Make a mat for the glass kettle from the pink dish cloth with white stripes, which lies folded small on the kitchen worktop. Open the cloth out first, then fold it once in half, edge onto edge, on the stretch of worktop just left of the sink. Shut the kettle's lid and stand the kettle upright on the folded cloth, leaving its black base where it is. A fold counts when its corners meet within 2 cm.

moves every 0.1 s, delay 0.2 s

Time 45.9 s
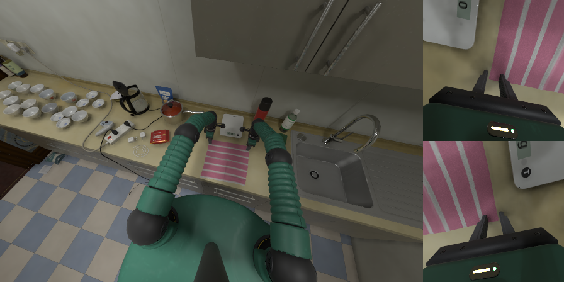C559 R567728374500600500520500598031e565625304 L499728388500600500479500402030e476616326

R499501499500500500485 L500501499500500500485
hold
hold
hold
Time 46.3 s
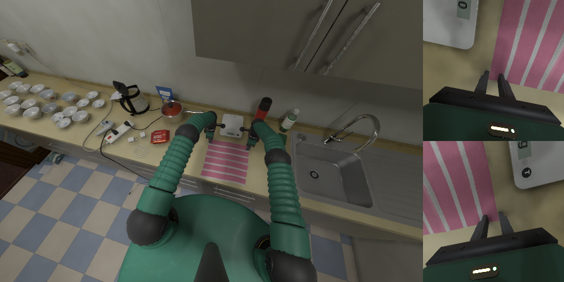C559 R567728374500600500520500598016e564626304 L499728389500600500479500402015e477617327

R500501499501500500492 L500501499500500500492
R500501499501500500492 L500501499500500500492
R500501498500500500495 L499500499500500500495
hold
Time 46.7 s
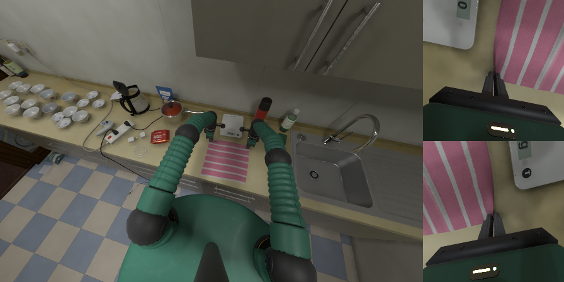C559 R567728374500600500520500598007e565625304 L499728389500600500480500402006e477617327

hold
hold
hold
R500501498
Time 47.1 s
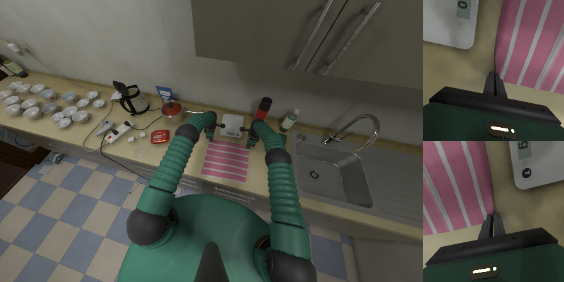C559 R567728374500600500520500598003e564625304 L499728389500600500480500402002e476617327

hold
R500499498 L500499499
R501498499 L500497500
R502495501500502500500 L503495505500501500500
R504492504 L505492510500502500500
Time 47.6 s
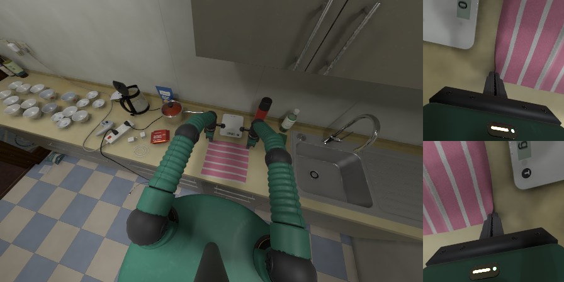C559 R567728374500600500520500598002e564625304 L499728388500600500480500402002e476617326

R504491505500503500500 L506491513500503500500
R504492504 L506491512
R503495501 L504494506501501500500
R501497498
